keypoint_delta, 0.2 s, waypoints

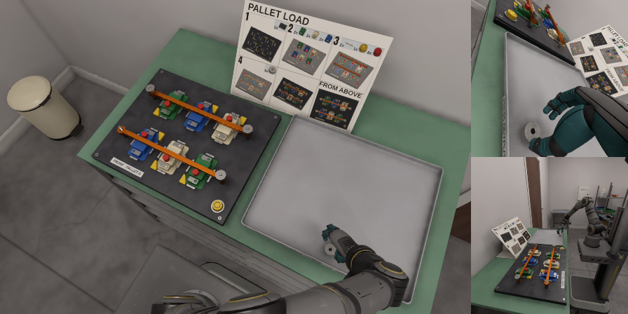R 193 817 137, 0 100 0, -29 0 96, 39, tips 13 13 104, 20 65 105, 5 65 105. Base. Camera 869, -6 90 44, 100 7 0

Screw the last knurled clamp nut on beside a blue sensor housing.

R500516500501500495498500504t500500500i500500500m500500500 B500500500
